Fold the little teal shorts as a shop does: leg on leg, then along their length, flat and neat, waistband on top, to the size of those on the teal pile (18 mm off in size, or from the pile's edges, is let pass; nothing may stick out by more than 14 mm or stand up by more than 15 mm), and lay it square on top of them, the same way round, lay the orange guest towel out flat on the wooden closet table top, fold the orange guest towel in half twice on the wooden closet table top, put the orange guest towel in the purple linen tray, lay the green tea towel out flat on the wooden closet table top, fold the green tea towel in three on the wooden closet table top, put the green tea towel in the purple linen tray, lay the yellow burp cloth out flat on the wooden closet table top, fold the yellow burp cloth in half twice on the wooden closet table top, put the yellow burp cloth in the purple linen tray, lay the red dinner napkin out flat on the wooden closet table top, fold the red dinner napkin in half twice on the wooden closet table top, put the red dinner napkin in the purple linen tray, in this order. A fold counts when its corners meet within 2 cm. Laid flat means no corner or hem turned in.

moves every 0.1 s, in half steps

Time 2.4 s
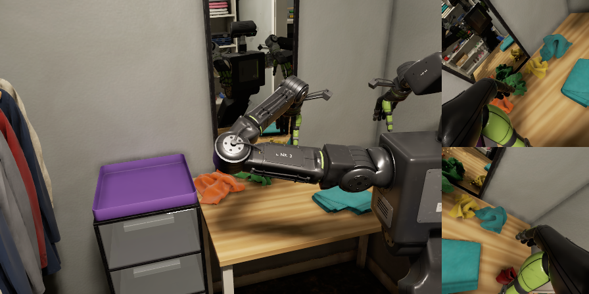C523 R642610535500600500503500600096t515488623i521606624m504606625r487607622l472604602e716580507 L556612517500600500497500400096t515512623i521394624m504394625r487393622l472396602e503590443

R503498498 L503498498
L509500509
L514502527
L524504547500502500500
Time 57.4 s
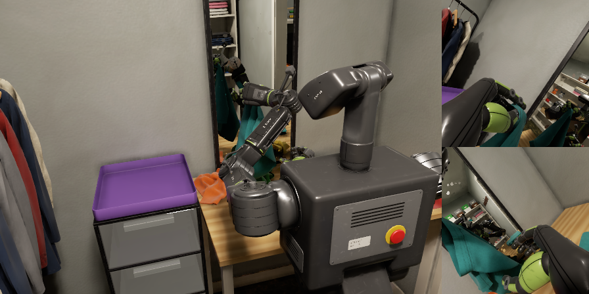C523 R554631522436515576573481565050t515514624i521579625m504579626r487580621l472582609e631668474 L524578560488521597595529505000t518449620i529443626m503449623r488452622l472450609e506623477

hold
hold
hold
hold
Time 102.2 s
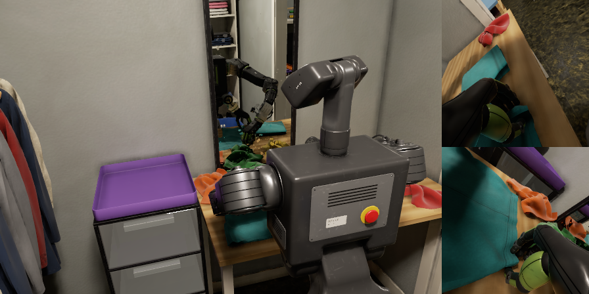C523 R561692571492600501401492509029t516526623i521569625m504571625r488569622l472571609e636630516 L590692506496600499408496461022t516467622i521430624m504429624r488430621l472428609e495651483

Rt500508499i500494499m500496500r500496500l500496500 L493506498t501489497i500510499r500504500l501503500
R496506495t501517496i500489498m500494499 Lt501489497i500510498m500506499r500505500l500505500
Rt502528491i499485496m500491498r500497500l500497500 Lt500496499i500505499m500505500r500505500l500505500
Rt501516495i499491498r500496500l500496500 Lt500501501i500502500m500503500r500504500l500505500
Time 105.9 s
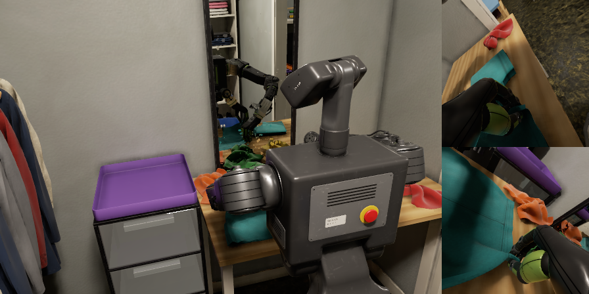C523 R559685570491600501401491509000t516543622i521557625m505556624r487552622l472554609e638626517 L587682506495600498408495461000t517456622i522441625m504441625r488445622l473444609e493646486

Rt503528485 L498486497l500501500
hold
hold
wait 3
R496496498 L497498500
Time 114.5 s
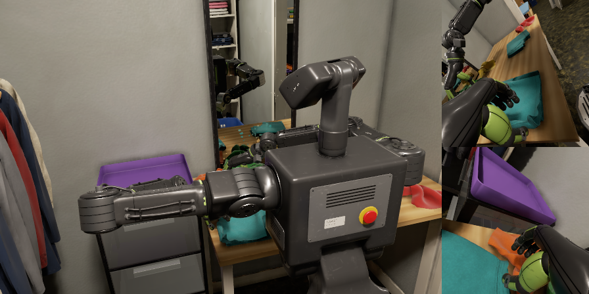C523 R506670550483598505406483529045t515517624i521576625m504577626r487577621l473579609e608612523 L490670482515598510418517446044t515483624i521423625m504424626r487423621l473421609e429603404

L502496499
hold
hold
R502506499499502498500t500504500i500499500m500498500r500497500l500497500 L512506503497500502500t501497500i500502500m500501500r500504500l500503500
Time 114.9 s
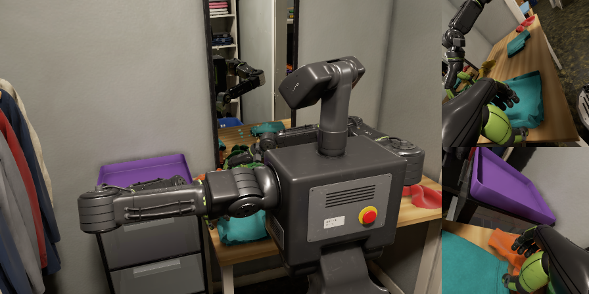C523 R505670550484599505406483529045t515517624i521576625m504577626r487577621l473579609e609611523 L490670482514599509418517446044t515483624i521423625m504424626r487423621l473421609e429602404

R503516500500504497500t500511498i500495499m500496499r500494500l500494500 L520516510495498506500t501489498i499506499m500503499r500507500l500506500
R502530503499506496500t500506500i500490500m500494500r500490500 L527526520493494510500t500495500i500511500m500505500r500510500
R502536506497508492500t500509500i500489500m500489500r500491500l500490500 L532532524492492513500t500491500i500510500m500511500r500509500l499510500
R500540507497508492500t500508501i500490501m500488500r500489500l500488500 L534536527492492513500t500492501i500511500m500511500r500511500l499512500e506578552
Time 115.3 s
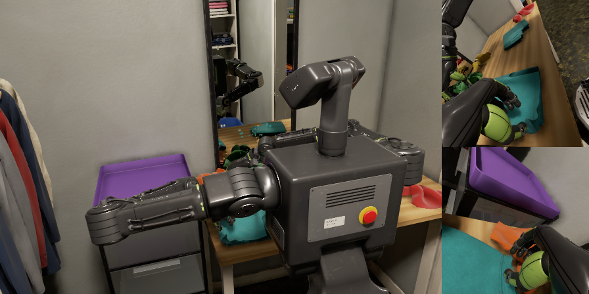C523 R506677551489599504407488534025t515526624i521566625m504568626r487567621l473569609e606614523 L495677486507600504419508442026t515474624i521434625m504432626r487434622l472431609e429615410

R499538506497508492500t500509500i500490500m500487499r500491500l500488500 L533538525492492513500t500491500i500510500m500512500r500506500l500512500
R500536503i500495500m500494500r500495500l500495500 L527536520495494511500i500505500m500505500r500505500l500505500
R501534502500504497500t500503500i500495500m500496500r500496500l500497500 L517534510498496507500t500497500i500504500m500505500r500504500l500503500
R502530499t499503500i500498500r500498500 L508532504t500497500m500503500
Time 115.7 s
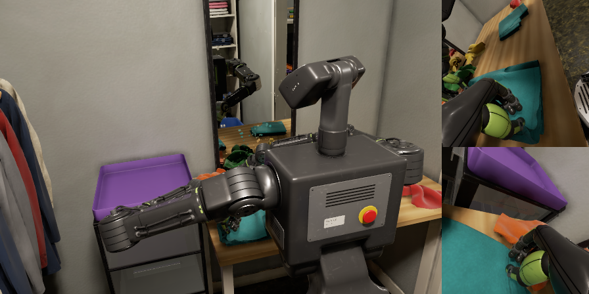C523 R505686552492600503408491538010t516534624i521558626m504558625r487559622l473561609e602618522 L499685490501600500421501439010t515466624i521442625m504441625r487441622l472439609e431628419

R503526498t500504499i500496499m500498499 L506528501t500498499i500502499m500501499r500506500l500506500
R505522496t501512496i499493497m500496498 L507522500t501489497i500507498m500503499r500506500l500506500
R507514500t500502499i500498499m500499499 L510516500t500497500i500502500m500501500
R511506502t500505499i500497500m500499500r500494500l500494500 L513508501t500492498i500504499m500503499
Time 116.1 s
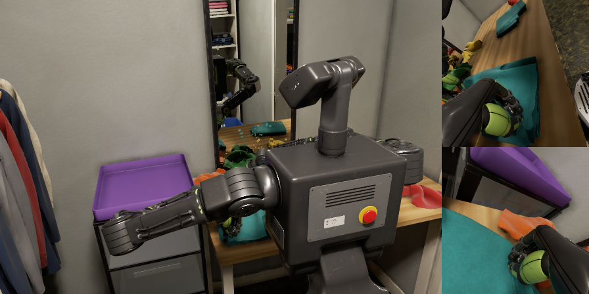C523 R506690552492600504408491538000t516540622i521554624m504556624r487558622l473560609e602621521 L501690490501600500421501439000t516460623i521446625m504443625r487447622l472445609e432631420

R514500502t501507498i500496499m500498500e507494502 L516502501t500494498i500503499m500503499r500502500l500501500
R516496501t501509497 L518498501t500496498i500502499l500502500
R516496501t499494502i500504501m500502501r500504500l500504500 L520496503t499506502i500496501m500498501r500494500l500496500
R514496502 L517496503l500494500
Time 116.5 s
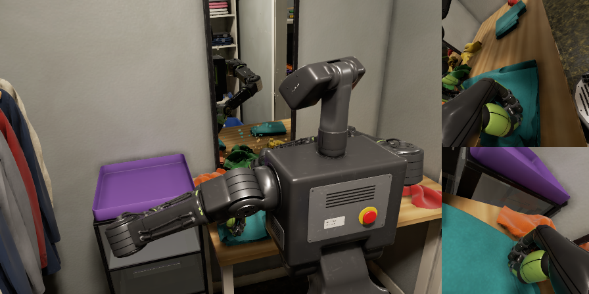C523 R509690553492600504408491538002t515539623i521556625m504556625r487556622l473558609e604620522 L504690491501600500421501439003t515461624i521444625m504444625r487444622l472443609e433635423

R514496502 L516498501
R513498501 L513498501t500502501
L510498500
R504498499 L507498500
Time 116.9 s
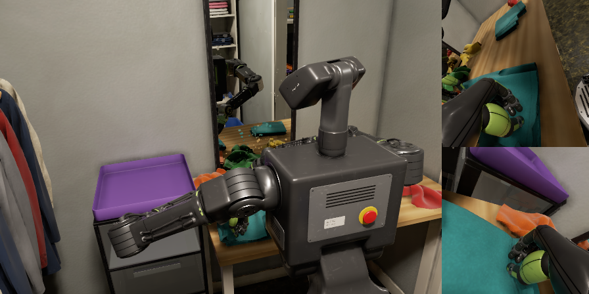C523 R510690553492600504408491538006t515536624i521557625m504557625r487558622l472560609e606620522 L506690492501600500421501439006t514464625i521443625m504443625r487442622l472440609e434636424

R503498498
hold
hold
R503500498 L502502499
R503504498 L502504499
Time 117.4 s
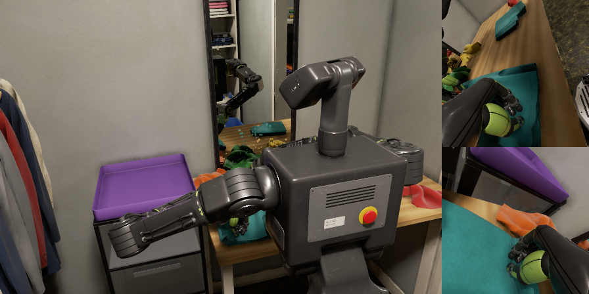C523 R511690553492600504408491538006t515536624i521557625m504557625r487558622l472560609e606620522 L506690492501600501421501439006t515463625i521443625m504443625r487442622l472440609e434637424

R502506499 L503506498
R502504499 L503506498
hold
R502502499 L502502499498500501500t501500500
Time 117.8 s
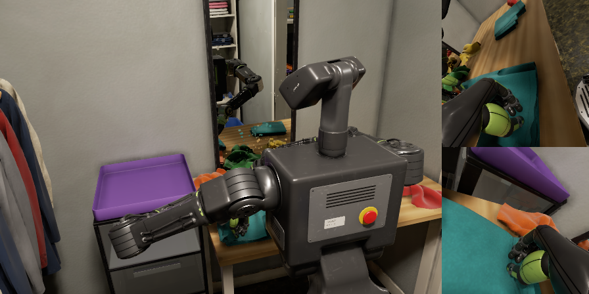C523 R511691553492600504408491538006t515536624i521557625m504557625r487558622l472560609e606620522 L506691492501600501421501439006t514464625i521443625m504443625r487442622l472440609e434637424

Rt501500500
hold
L503502498m500499501
R503502498 Li500499501
R506502498i500501500 L506502498
R509502499 L510502500
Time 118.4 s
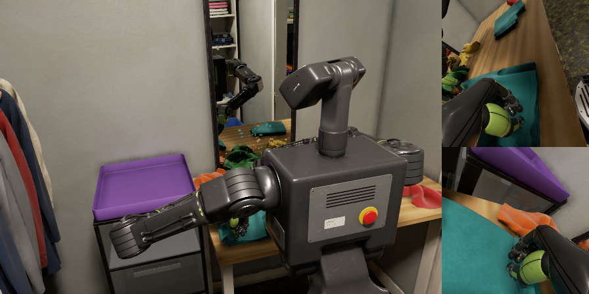C523 R511691553492600504408491538005t515537624i521557625m504557625r487558622l472560609e606620522 L506691492500600500421500439005t514464625i521444625m504443625r487442622l472440609e435638424

R510502500t501499501 L514502499
R511502502 L514502499t502500499i500497500
R514502502 L516502501m500498501
R514502502 L514502502
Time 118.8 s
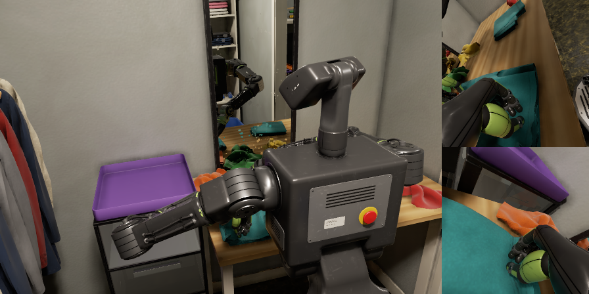C523 R512691554492600504408491538005t516538624i521558625m504558625r487558622l472560609e607620522 L509691492500600500421500439006t515464624i521443625m504443625r487442622l472440609e436640426

R514502502t499497501 L514502502t501500500i500497501
R513502501m501500501 L514502502
R513502501 L514502502
R510502500t499497500 L511502502m500497501
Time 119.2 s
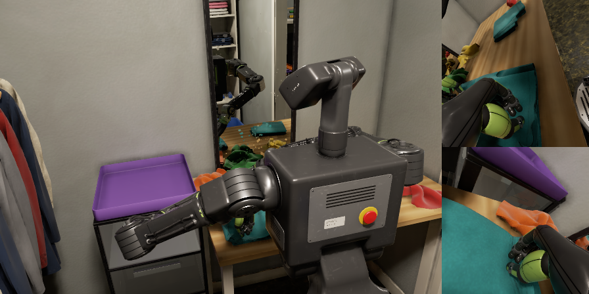C523 R514691554492600504408491538005t515537625i521558625m505558626r487558622l472560609e609620522 L511691493500600500421500439006t516464624i521443625m504443625r487442622l472440609e437642428

R510504500 L510502500
Rt499497500m500499500
Rt499497500i500499500m499499499 Lt500499501
hold
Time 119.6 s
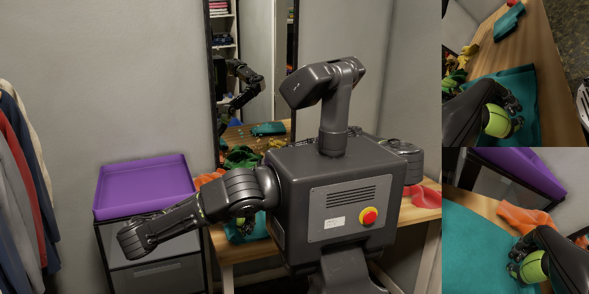C523 R515691554492600504408491538006t515536624i521557625m505557626r487558622l472560609e609620522 L512691493500600500421500439006t516464624i521443625m504443625r487442622l472440609e437642428

Rt499497501 Lm500497502
Li500498501
R505502496 L504502495
R507502492i500501500 L504502492t499500500
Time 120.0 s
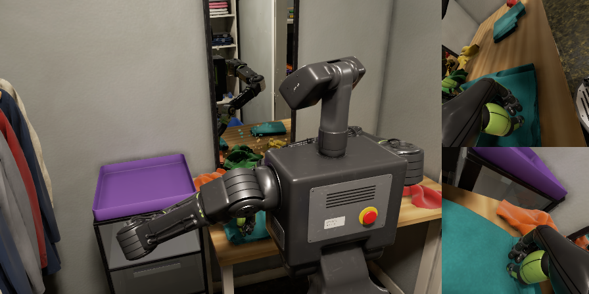C523 R515691554492600504408491538006t514536624i521557625m504557625r487558622l472560609e610620522 L512691493500600500421500439006t515463625i521442626m504442626r487442622l472440609e437642428

R506502488 L505504486
R507502485m500501500 L507502482t500501500
R507502482 L506502481i501499501
R507502482t501497500 L504504482m500499500
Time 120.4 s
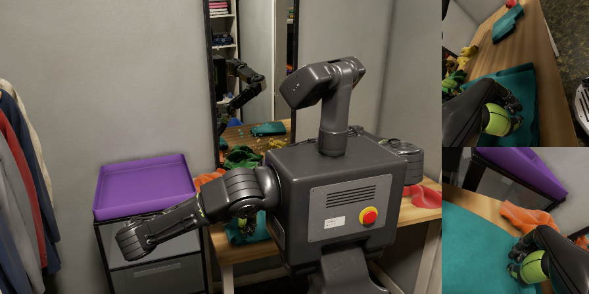C523 R516691551492600504408491538006t514536624i521557625m504558625r487558622l472560609e611620522 L513691490500600501421501439006t515463624i521442626m504441626r487442622l472440609e437642427

R507502482t501497501m500500501 L504504482t500502500
R506502481t502497501 L504504482t500502500m499500500
R504502485 L503504483i500500499
R505502489 L502504486t500502500
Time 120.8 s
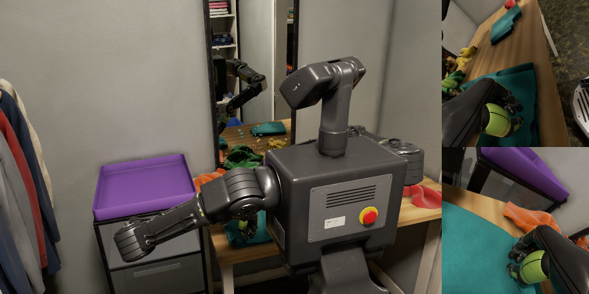C523 R516691549492600504408491538006t514536625i521557625m504557625r487558622l472560609e612620522 L514691488500600501421501439006t515463624i521442626m503442626r487442622l472440609e436641425

R504502492 Lm500501500
L501502494
Rt502498500 Lt501502501
Lm501500500
R503500498m501501500e497494500 L500498497
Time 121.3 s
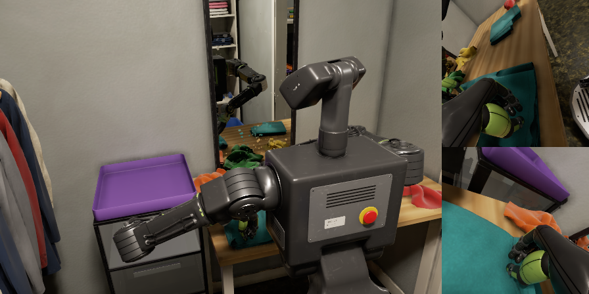C523 R516691548492600504408491538007t515536624i521557625m504557626r487558622l472560609e613620522 L514691487500600500421501439007t515464624i521443625m504443625r487442622l472440609e436641425

R505486496t501499501e501484502 L500482497
R506468498 L498464501
R511454502t500501500 L498448507t500499500
R514446502t499499500i500502500m499502500r500502500l500503500 L497442512500498500500t500501500i500498500m500498500r500498500l500498500
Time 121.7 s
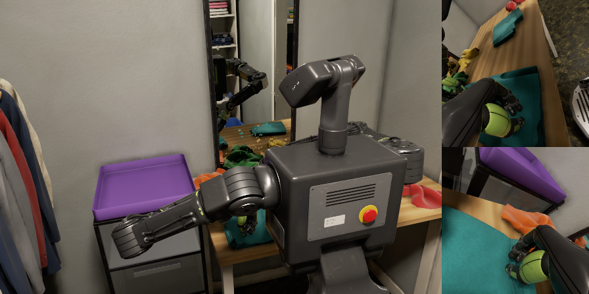C523 R517684548492600504408491538008t516535625i521558625m505558626r487558622l472560609e615614523 L513683488500600500421500439008t515465625i521442625m504443625r487442622l472440609e435637427

R514460502497506500500t499499499 L497458517499490498500
R517480503494514499500t499497500i500504500m499504500r500504500l500504500 L498480524498480497500t500503500i500496500m500496500r500496500l500496500
R517490503494518502500 L495492531496476495500
R518490504494520502500t500496500i500504500m500504500r500505500l500504500 L496494538498474497500t500504500i500496500m500495500r500496500l500496500
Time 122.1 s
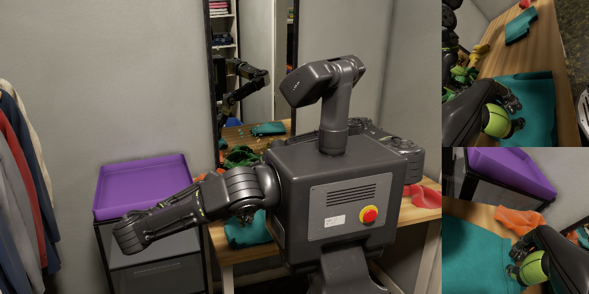C523 R520680549492600501411492546014t515533625i521561625m504562625r487561622l472564609e618613523 L512679493503600499429501430014t515467625i521439625m504439625r487438622l472436609e436638428

R518492504493518500500 L496494545498474497500
R518492504494518499500t500495500i500504500m500504500r500505500l500504500 L495494551498476497500t500505500i500496500m500496500r500496500l500496500
R518492504496518501500t500497500 L492496560499476496500
R516494505496518501500t500496500i500505500m500504500r500504500l500504500 L492496568499474496500t500505500i500496500m500496500r500496500l500495500
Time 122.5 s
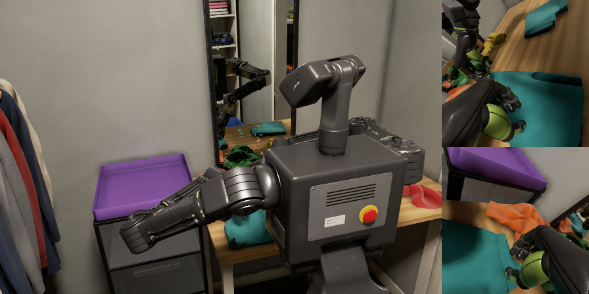C523 R523679550492600498419494558022t515528625i521565625m504566625r487567622l473568609e621613523 L510678504506600497443501418023t515472625i521434625m504434625r487434622l472432609e439642434

R519496506493518500500t500497500 L494494576498474497500
R521496505494518502500t500495500i500504500m500504500r500504500l500505500e510494500 L496494582498476497500t500504500i500496500m500496500r500496500l500496500
R522496506496518501500i500503500 L499496590498476497500m500497500l500497500
R522496506496518501500t500495500i500504500m500505500r500504500l500505500 L499498597498476497500t500504500i500496500m500496500r500496500l500496500
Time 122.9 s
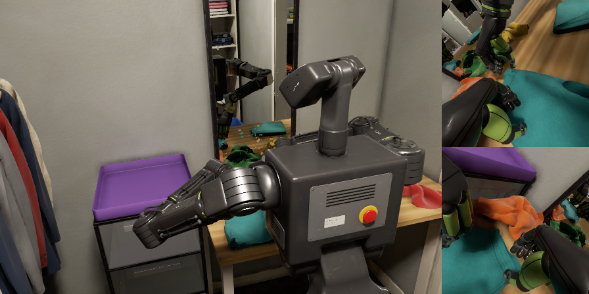C523 R527678552491599495427496569031t515524625i521570625m504570626r487571622l473573609e623612523 L509678522510599496460501408031t515476625i521430625m504430625r487430622l472427609e445647446

R522496506493518500500l500503500 L497496601499474496500i500497500m500497500r500497500
R520498507493518500500t500497500i500503500m500503500r500503500l500503500 L496494600499476496500t500504500i500496500m500497500r500496500l500497500
R516498505496516501500 L497494584499480498500
R512498503497510500500 L497496564500486500500
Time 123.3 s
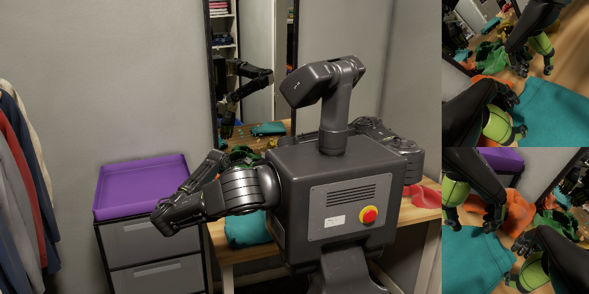C523 R531678554489599492437499578039t515520624i521574625m504574626r487574622l473577609e625613522 L508677543513599496476499403039t515480625i521426625m504426625r487425622l472424609e454648460

L500498534502492499500m500499500
R503496498500502500500 L500496510
hold
R500498497
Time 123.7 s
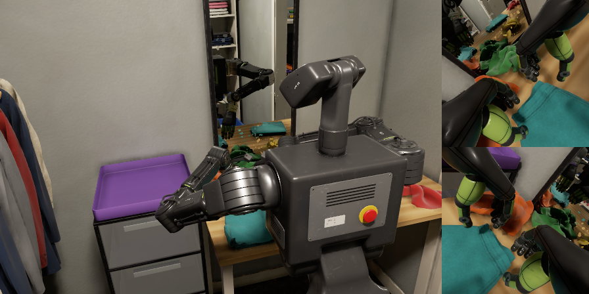C523 R532678554489599492439500579039t515520624i521574625m504574626r487575622l473577609e626613522 L508677548514599497479500402041t515481625i521425625m504426625r487425622l472423609e456648463

hold
hold
L502500499
R499500498 L499500498
hold
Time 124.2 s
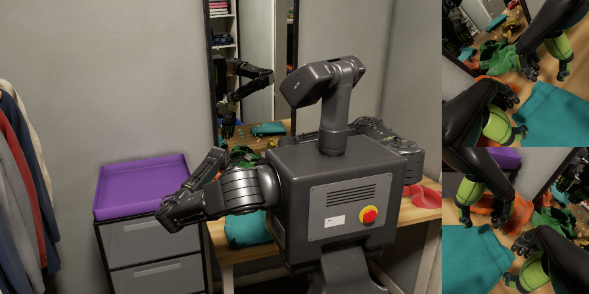C523 R532678554489599492439500579039t515520624i521574625m504574626r487575622l473577609e626613522 L508678548514599497479500402041t515481625i521425625m504425625r487425622l472423609e456648462

hold
hold
R496504508499500498500t500499500i500501500m500501500r500501500l500501500 L501506509498500501500l500499500
R490514520t500497500i500502500m500503500r500503500l500502500 L501516522497500502500t500501500i500499500m500499500r500499500l500498500
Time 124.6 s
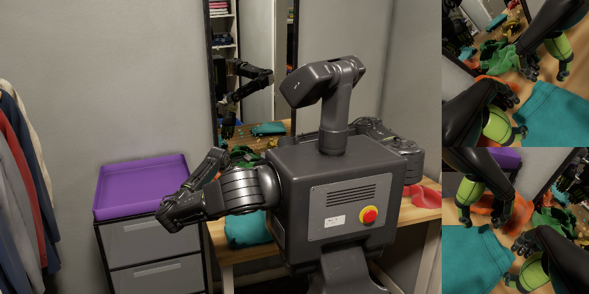C523 R531679555490599491439501579040t515520624i521574625m504574626r487575622l473577609e625613522 L507678548514599497479500402041t515481625i521425625m504425625r487425622l472423609e456648463

R484524529496500498500i500502500 L502526533496500501500
R481530531495500496500i500502500l500502500 L500532534496500501500t500502500i500499500m500498500r500498500
R487532522 L501532524496500501500
R494532509499500498500 L500530510497500502500
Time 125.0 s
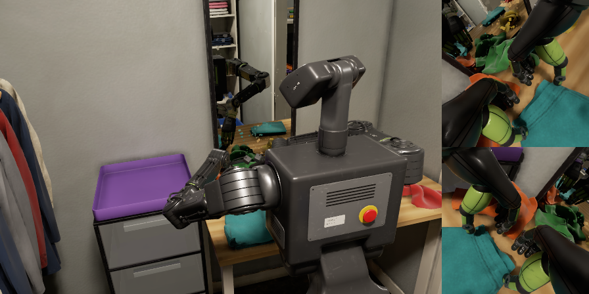C523 R528685561492599488439504579045t515517624i521577625m504577626r487577622l473579609e617617523 L507685555513599493479496402043t515482625i521424625m504424625r487423622l472422609e461648468

R501530502499500498500 L501528502
R502528499 L503526498e504504499
R500522497 L502522499
R500514497 L500516500
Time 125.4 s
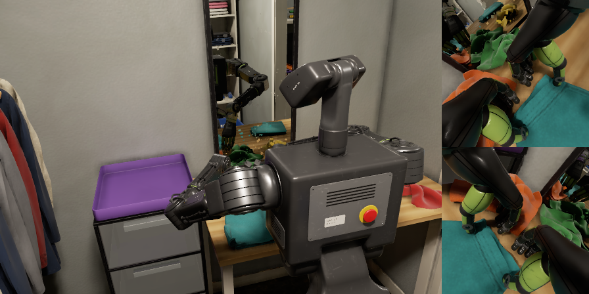C523 R527691561492599487438505579045t515517624i521577625m504577625r487577622l473580609e615620522 L507691556512599492479495402044t515483625i521424625m504423625r487423622l472422609e462649468

hold
Rt501500500
Rm501501500 Lr501500500
Lt500499499
Rt501502500i500499500r500495500l500496500 Lt500497499r500504500l500503500
Rt500506500i500497500m500499501r500494500l500494500 Li500501500m499501501r500502500l500501500
